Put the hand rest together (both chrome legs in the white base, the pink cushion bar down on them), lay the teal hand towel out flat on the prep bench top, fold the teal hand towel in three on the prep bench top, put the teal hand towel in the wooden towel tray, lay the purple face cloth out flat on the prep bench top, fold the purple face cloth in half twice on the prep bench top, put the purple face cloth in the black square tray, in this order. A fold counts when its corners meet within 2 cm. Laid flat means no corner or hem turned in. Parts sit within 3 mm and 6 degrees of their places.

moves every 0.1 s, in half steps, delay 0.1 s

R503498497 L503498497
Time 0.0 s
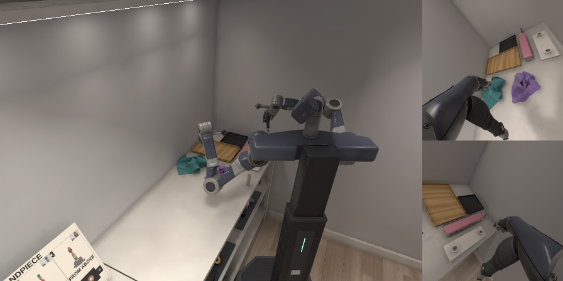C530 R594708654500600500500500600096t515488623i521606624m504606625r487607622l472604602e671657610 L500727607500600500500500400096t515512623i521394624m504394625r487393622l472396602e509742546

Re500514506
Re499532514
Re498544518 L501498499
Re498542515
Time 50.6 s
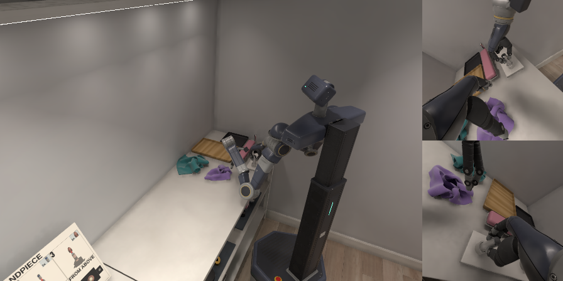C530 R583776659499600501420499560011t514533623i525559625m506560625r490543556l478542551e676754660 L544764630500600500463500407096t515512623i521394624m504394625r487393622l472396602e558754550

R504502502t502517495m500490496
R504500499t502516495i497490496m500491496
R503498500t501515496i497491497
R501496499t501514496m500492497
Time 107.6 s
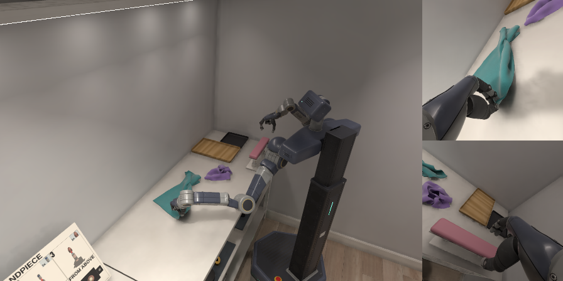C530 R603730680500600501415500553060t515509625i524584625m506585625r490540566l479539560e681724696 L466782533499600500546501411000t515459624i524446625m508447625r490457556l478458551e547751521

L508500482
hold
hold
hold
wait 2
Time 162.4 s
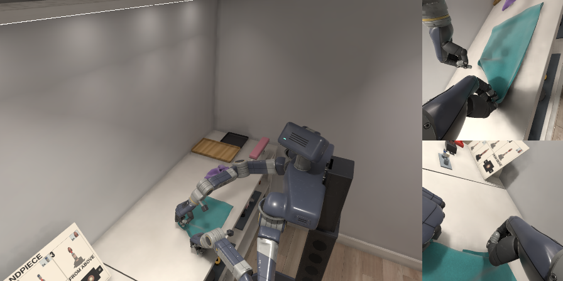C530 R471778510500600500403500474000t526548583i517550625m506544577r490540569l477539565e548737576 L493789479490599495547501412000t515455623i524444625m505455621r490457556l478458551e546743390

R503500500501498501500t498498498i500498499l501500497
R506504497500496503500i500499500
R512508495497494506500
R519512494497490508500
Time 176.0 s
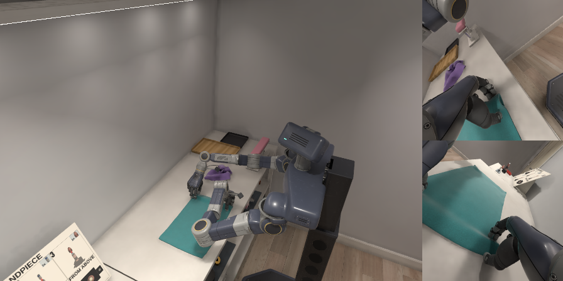C530 R485791581496600494452493413033t515520624i524568626m506569625r490540566l479539559e572742602 L532790557498600495458494410039t515479625i523421625m506430625r490460566l479461560e497740463

Ri500494500m500496501 Lt500495499m500505500
Ri500494500m500496501 Lt500494499m500505500
Ri500493500m500495500 Lt500495500m500505500
Ri500493500m500494500 Lm500505500
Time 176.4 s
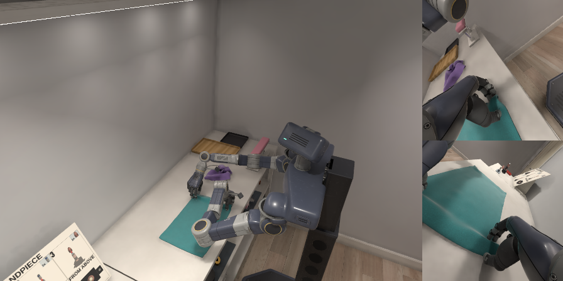C530 R484791580496600494452493413029t515519624i524562626m506565626r490540566l479539559e572742602 L532790557498600495458494410032t515475624i523420625m506435625r490460566l479461560e497740463

Ri500492499m500494499 Lt500496500m500505500
Ri500492499m500494500 Lt500495500m500505500
Ri499492499m500494500 Lt500494499i501500500m500506499
Ri499493499m500495500 Lm500506499
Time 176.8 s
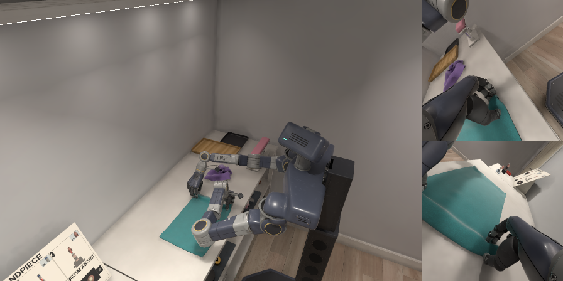C530 R484790580496600494452493413023t515519624i525555626m506558625r490540566l479539559e572742602 L532790557498600495458494410027t515472625i523420625m506440626r490460566l479461560e497740463

Ri499492498m500494499 Lt500494499m500506499
Rm500493499 Lm500505500
Lm500506500
Rm500494500 Lt500495500m500506500
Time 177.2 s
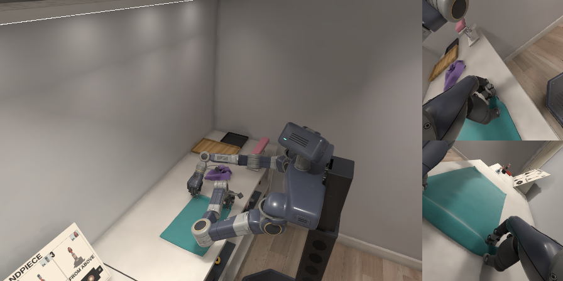C530 R484790580496600494452493413018t514518624i525550626m507552626r490540566l479539559e572742602 L531790557497600495458494410021t515469625i524420625m506445626r490460566l479461560e497740463

Rt501508500i498496499m499498499 Lt499500500m500507499
Rt501513499i498494498m499497498r500500498l500500498 Lt500496499i499502500m500504498
Rt502516498i497493497m499495497r500500497 Lt500491497i499505500m499506497r500500498l500500498
Rt502515498l501500497 Lt501486496i499506500m499507496r500500497l501500497
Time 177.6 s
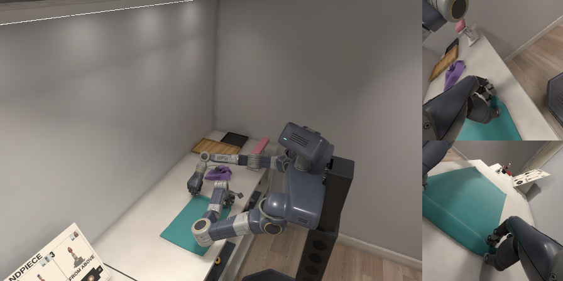C530 R484790580496600494452493413014t514519624i524549625m506549625r490540566l479539559e572742602 L532790557497600495458494410021t515470625i524420625m507448627r490460566l479461560e497740464

Rt501512498m500495498r500500497 Li499506500
Rt501512498m500495498r500500497l501501498 Lr500500497l501499497
Rt501514497i499498499m499494497l500500498 Lt500487496i500504500m499509496r500500497
Rt502521495i498495498m498491496r500500497l500500498 Lt501480493i499507499m499512494l500500498
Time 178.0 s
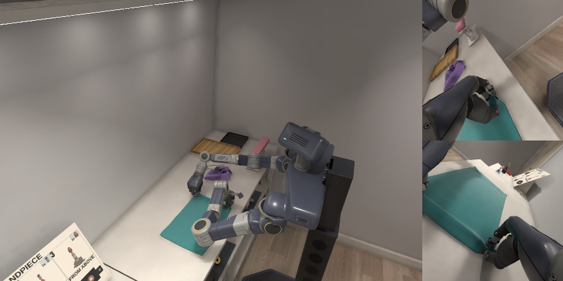C530 R485790580496600494452493413006t515524624i522543623m507547625r490540562l479540556e572742602 L531790557497600495458494410016t516467624i523424625m507448626r490460563l479461557e497740464

Rt502522494i498494497m498491495l500500498 Li499507499r500500497l500500498
Rt502522494r500501497l500501498 Lt501480493i499506499m498513493l500500498
R501504499l500501498 L502504496t501480493i500503500r500499497l500499498
Rr500501498l500501498 L502504496t501480493l500499498
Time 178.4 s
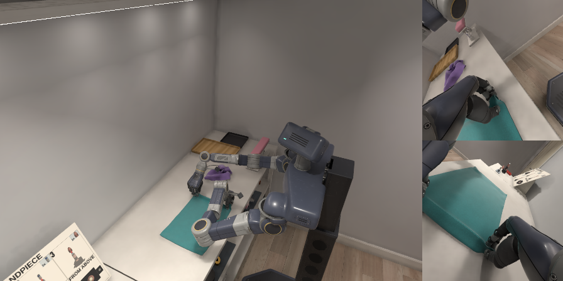C530 R484791580496600494452493413003t516526624i522545624m507545624r490540559l479540553e572742602 L531791557497600494458494410011t516465624i523431624m507448626r490460559l479460554e497740464

R503504500r500501498 Li500501500m502513494
R503502500l500501499 L503502497r500499499l500499499
Rr500501499 L503502497l500499499
Rr500501499 L503502497t499483493i500502499m499514493r499499499
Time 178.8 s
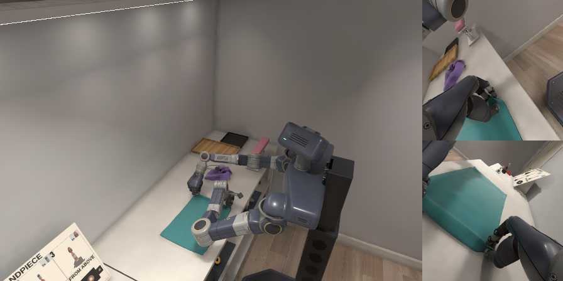C530 R484790580496600494452493413003t516527624i522545624m507545624r490542557l478541551e572742603 L531791557497600494458493410006t518462623i523432624m505448626r490459557l479459552e497740464

R501502499 Lr499499499
Rr499501499 L504502496t498482493m497515493
Lr500498499
hold
Lt497481493
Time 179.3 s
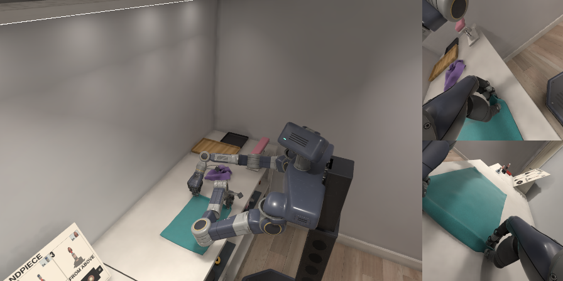C530 R484790580496600494452493413003t516527624i522545624m507545624r489543556l478542551e572742602 L531790557497600494458493410006t520462624i523434624m508449627r490457556l478458551e497739464

hold
R500498500 L503498494i500501500
R500492500 L502494493
R499482496 L499484493e493488495
R496470493 L499474490t497481492i500502500
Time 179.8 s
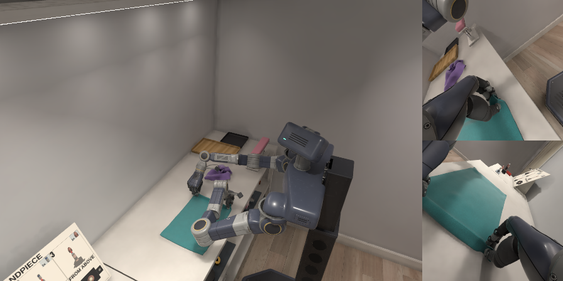C530 R484789580496600494452493413002t516528624i522546624m507545624r489543556l478542551e572742603 L531789557497600494458493410006t520462624i523434624m508448627r490457556l478458551e497739463

R492464485503500500500 L497466481506500497500
R491462478504500499500 L494460476512500495500
R487462474506500497500t501519494 L490464471513500494500t497480493
R484466471506500497500e475470493 L487470468513500494500
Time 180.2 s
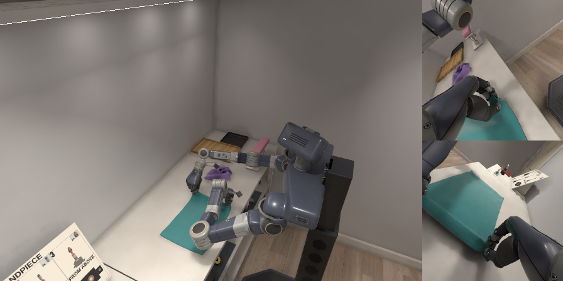C530 R483782577497600496452495412002t516528624i523546624m507545624r489543556l478542551e570739603 L529782553499600500457499409005t520462624i523435624m508448627r490457556l478458551e496738458

R485472468506500497500 L485474465513500494500
R486476464506500497500 L485480462513500494500t497480492
R485482460506500497500m498492496 L485486460515500492500i499502500
R484486458507500496500 L482488459515500492500e523520436
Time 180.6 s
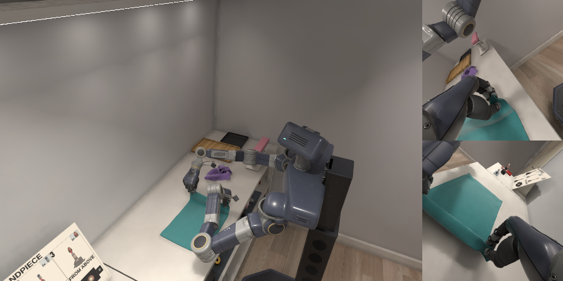C530 R479776570500600500452500412002t516528624i523546624m507545624r489543556l478542551e565734601 L526777546504599510458511410004t520461624i523435624m509447628r490457556l478458551e498741445

R482490459507500496500 L481492461515500492500
R484496461506500497500 L481496461513500494500
R484502461504500499500 L482502459513500494500
R484504461504500499500 L482506462512500495500i500502499
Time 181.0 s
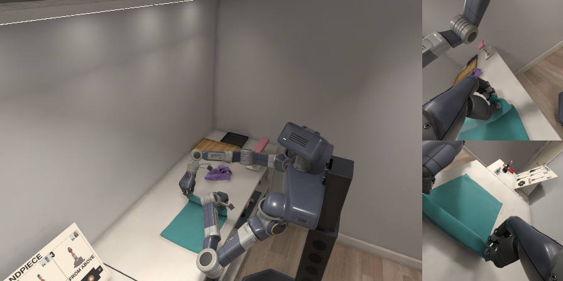C530 R475775561503600505452506412001t515528624i523546624m504544624r489543556l478542551e559731597 L521775537510597522459524412004t520460624i523435624m509447628r490457556l478458551e504746431

R484506461506500497500 L482510462510500493500
R481510461506500497500 L482514459510500493500
R482516462504500499500e473488467 L484518461512500495500e546526464
R485518465504500499500 L486520464512500495500
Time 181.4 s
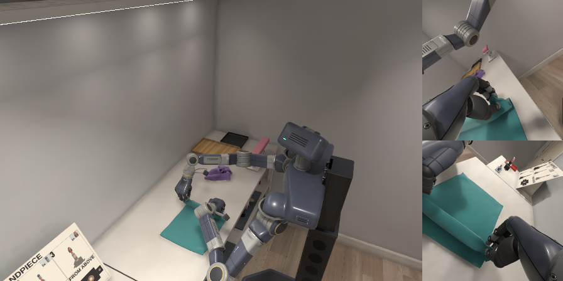C530 R470777553505600509452510413001t515528624i522546624m504543624r489543556l478542551e553730590 L517778529514594531460534415004t520460624i523436624m509447628r490457556l478458551e514753421

R487520468504500499500 L486522467509500495500
R487524471 L487524471506500497500
R490526477503500500500 L491526475504500499500
R494524481 L493524480503500497500
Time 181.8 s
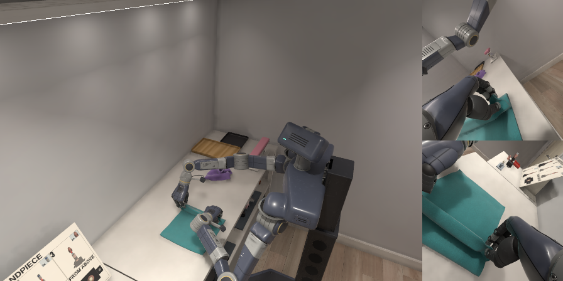C530 R467782546506599511452513413001t515528624i522546624m504543624r489543556l478542551e549729583 L514783522517591537461541417003t520460624i523436624m509447628r490457556l478458551e524759415

R496516487 L495516486501500499500
R499510493500500500500 L498510491
R500504497 L500504497500500500500
L501502499
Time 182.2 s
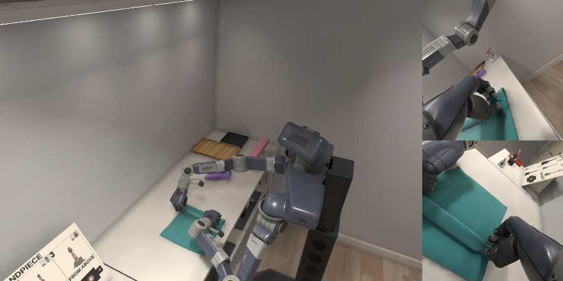C530 R466786543507599512452514413001t515528624i522546624m504543624r489543556l478542551e547730579 L512786520518591538462542418003t520460624i523436624m509447628r490457556l478458551e528761414

R503498500
hold
hold
R503496503 L504496502
R504494504 L504492504499500501500e486490499
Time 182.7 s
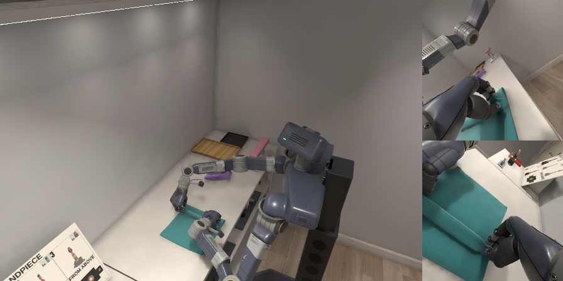C530 R466786543506599512452514413001t515528624i522545624m504543624r489543556l478542551e547730579 L512786519518591538462542418003t520460624i523436624m509447628r490457556l478458551e528761414

R507486507499500501500 L505486509496500501500
R509480510 L508480512494500503500
R510478518499500501500 L512478519493500504500
R512478522497500503500 L516478523494500503500
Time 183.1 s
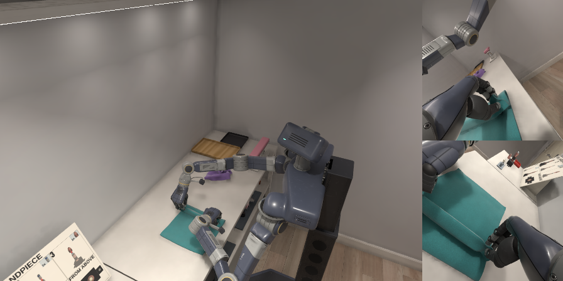C530 R467783545506599511452513413001t515528624i522545624m504543624r489543556l478542551e548730581 L513783521517592535461539417003t520460624i523436624m509447628r490457556l478458551e525758414

R513480526496500501500 L517480528496500504500
R516486529 L518486529496500504500
R516488529499500501500 L518488529496500501500
R517488528499500501500 L518488529496498501500
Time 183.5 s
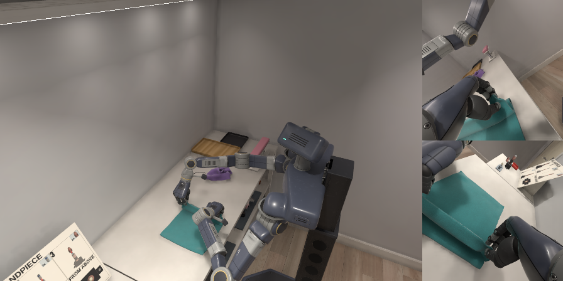C530 R469779551505599509452511413001t515528624i522546624m504543624r489543556l478542551e551730586 L516780527515594531460534415003t520460624i523436623m509447628r490457556l478458551e518755418

R516492523 L517492525e478490517
R512498516e505494512 L513496518
R501508499501500499500 L503506500506500497500
R493516480504500499500 L495516483512500495500
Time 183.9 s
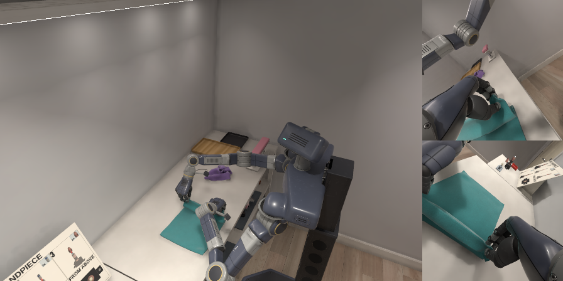C530 R472778555505600509452510413001t515528624i522546624m504543624r489543556l478542551e554730591 L519779532514594530460533415003t520460624i523436623m509447628r490457556l478458551e514753422

R490522474504500499500 L490520474512500495500
R490522477503500497500 L487522474
R491522481 L490524480504500499500
R494518481503500500500 L494522484504500499500
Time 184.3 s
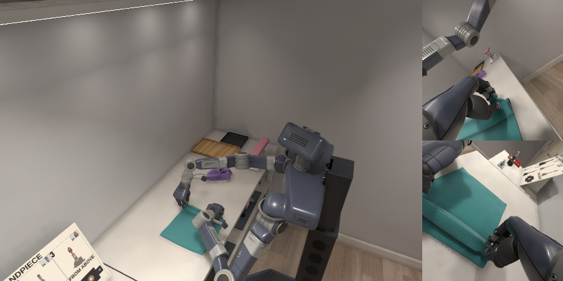C530 R469783550507599511452513413001t515528624i522545624m504543624r489543556l478542551e551730586 L516783527517592537461540417003t520460624i523436623m509447628r490457556l478458551e522759418

R496512487 L498516489
R498506491 L499510493501500499500
L499504496
hold
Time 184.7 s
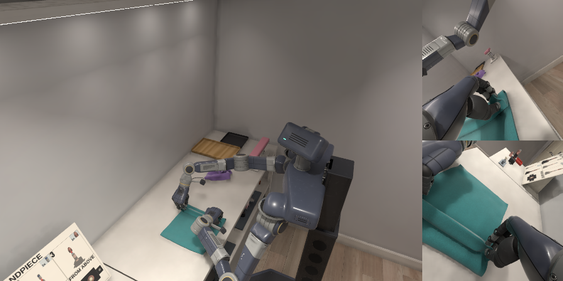C530 R468786547507599513452514413001t515528624i522545624m504543624r489543556l478542551e549731582 L515786525518590539462543418003t520460624i523436623m509447628r490457556l478458551e526761417

hold
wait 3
R503498503 L504500502
hold
hold
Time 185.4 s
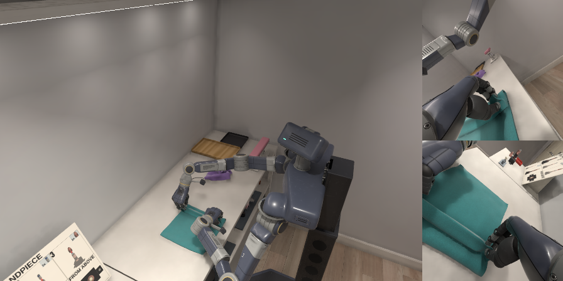C530 R468786547506599513452514413001t515528624i522545624m504543624r489543556l478542551e549731582 L515787525518590539462543418003t520460624i523436623m509447628r490457556l478458551e526761417

hold
Rt501517495i499494498m501496497r500500501 L503498500t497484493i499500500m497514492r500500501
Rt501506499i502508502m502508501r500499502l501498502 Lt496499498i500494501m498500496r500500503l500500502
Rt500492501i502524503m502527503r500498505l501498507 Lt494518501i500488502m498483498r500504506l501503505
Rt499486501i501531502m501530502r500498508l500498505 Lt494525501i500487502m499477499r500503508l501502507
Rt499483501i500522500m501523500l500499503 Lt495526501m500479499
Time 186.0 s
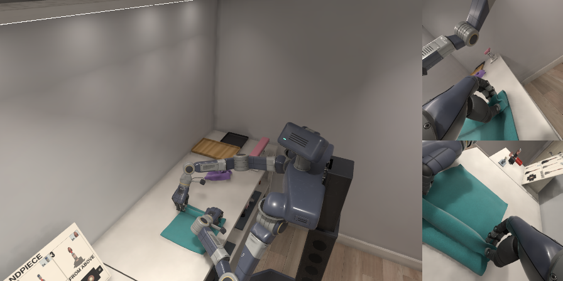C530 R468786548506599513452514413018t516527624i525560627m505560626r490541560l479540555e549731583 L515786525518590539462543418020t517468624i523427625m508438626r490459560l479460554e526761417

Rt500491500i499514498m501514499r500500504l500500502 Lt499514500m498486499r500500504l500500503
Rr500500502 Lt500504500m498494499l500500502
Rr500500502 Lm499498500
Rm500501500l501500502
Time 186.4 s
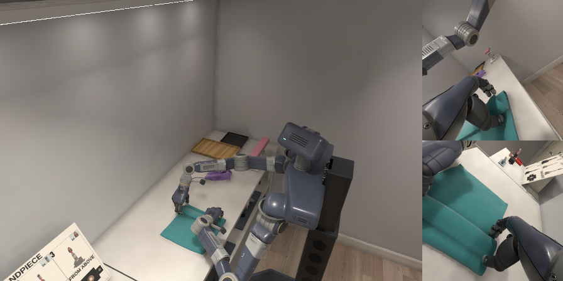C530 R468786548506599513452514413050t515514625i524579625m506579625r490540565l478539558e549731582 L515786525518590539462543418050t515486625i523421626m506420625r490460565l479461559e526761417

hold
Lt501500499
R503498497
L501496499
R502496496 L500494497
L500496497t500500501
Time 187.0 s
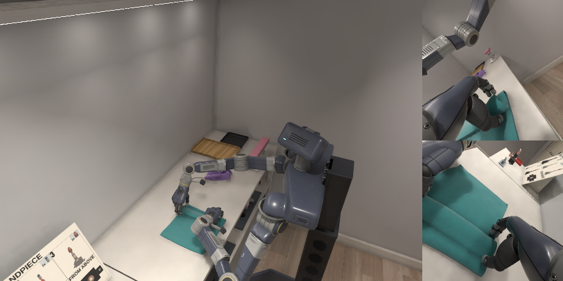C530 R468786547506599513452514413051t515514625i524580625m506580625r490540566l479539560e549731582 L515786525518590539462543418050t515486624i523421626m507420625r490460566l479461560e526761417

hold
hold
R503496500 L503498500499500501500t500503500i500496500m500497500
R503494500 L503498500494500503500t500510500i500489500m500490500
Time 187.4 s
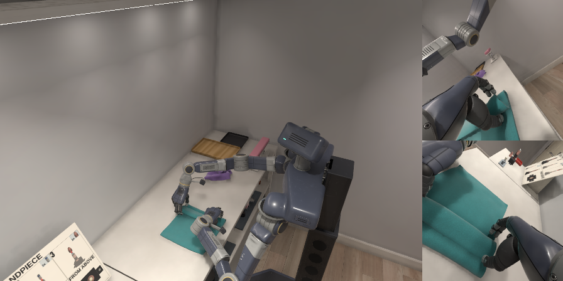C530 R467786547506599513452514413051t515514625i524580625m506580625r490540566l479539560e549730582 L515786524518590539462543418050t515486625i523421626m507420625r490460566l479461560e526761417

R503488500 L503498500488500505500
R503482500 L503500500485500508500e466472501
R503478500 L503500503481500509500
R503476500 L503498503480500510500
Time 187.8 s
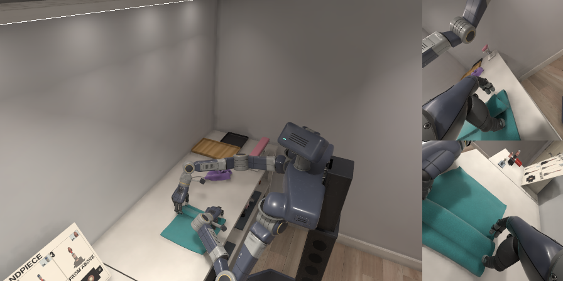C530 R467783547506599513452514413051t515514625i524580625m506580625r490540566l479539560e549729582 L515786524515594532461535415069t515495625i523411626m507411625r490460566l479461560e522757416

R504474502499500501500 L501498501480500510500
R507474505496500501500 L501498501478500512500
R507474507494500503500 L500498500477500510500
R507472507496500504500 L500498500477500510500
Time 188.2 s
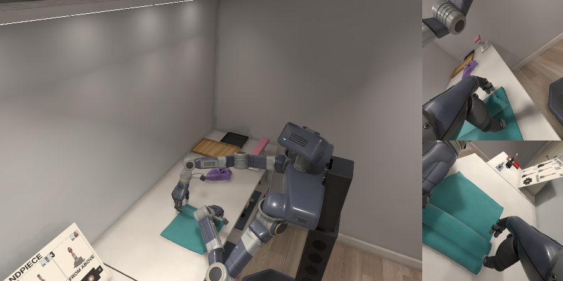C530 R468778547506599511452513413051t515514625i524580625m506580625r490540566l479539560e549728584 L514786524507598516458517411070t515496625i523411626m507411625r490460566l479461560e512750419

R508474509494500503500 L499498499478500512500
R511478512494500503500 L499498496480500510500
R520480517493500504500e518500529 L495496486485500508500
R530480521493500504500 L487496477491500505500e492476494
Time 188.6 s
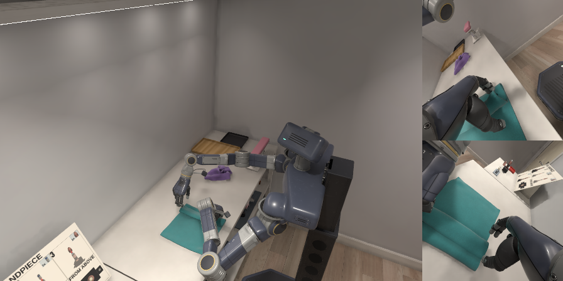C530 R469773549503600507452508413051t515514625i524580625m506580625r490540566l479539560e551728588 L513786523499600499458499409070t515496625i523411626m507411625r490460566l479461560e504742425

R533482527494502503500 L483496469493500504500
R533484527494502503500 L483496467493500501500
R534490529494502503500 L483496467494500503500
R534494529496502501500 L483498464
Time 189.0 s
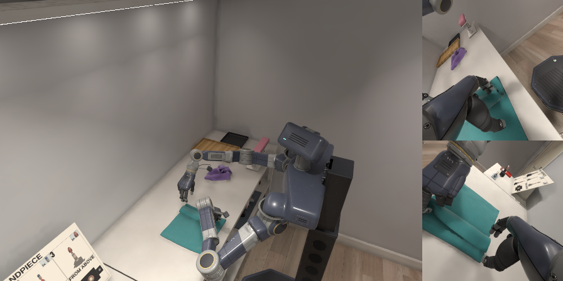C530 R475769554501600502451502413051t515514625i524580625m506580625r490540566l479539560e558730596 L509785516497600493458492410070t515496625i523411626m507411625r490460566l479461560e504738421

R535496527 L485498465
R536494524500502500500 L485496465
R536496522 L483496467
R534496520 L485494468
